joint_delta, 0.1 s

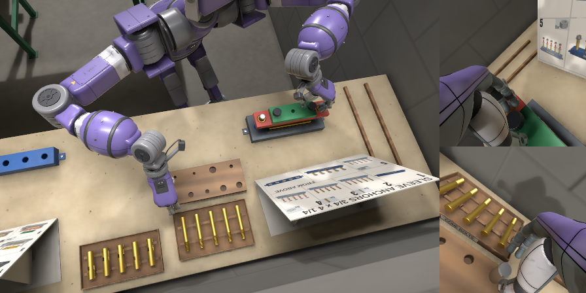R joints 145 82 -104 119 -116 75 -120, 504 -373 81, 0 0 -100, 94 -35 0, 41, tips 15 19 124, 24 75 125, 6 75 125, -10 40 66. L joints 151 38 -104 112 79 -104 119, 520 172 139, 1 -1 -100, -63 -77 0, 42, tips 15 -19 124, 24 -76 126, 6 -76 126, -10 -40 66. Torso joints 325. Base. Camera 657 -340 920, -23 21 -95, 56 82 4

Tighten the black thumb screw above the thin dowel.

R503501502501503502498501t500500500i500500500r500500499 L520416451391616431690499t500500500m500500500r500500499 T498 B500500500
